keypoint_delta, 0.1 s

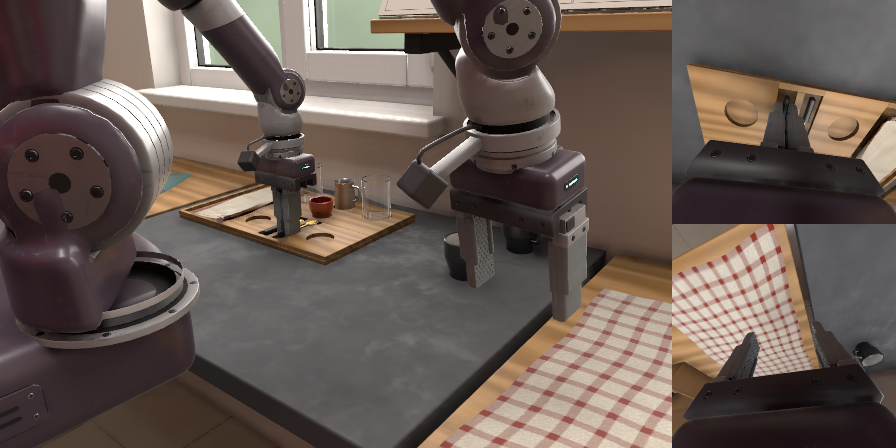R 152 228 458, 16 98 13, -64 0 77, 75. L -92 334 916, 0 100 0, -75 0 66, 7. Base. Camera 1161, -1 34 94, 100 4 0

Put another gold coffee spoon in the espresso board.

R500500500 L500500500496500505505500497 B500500500
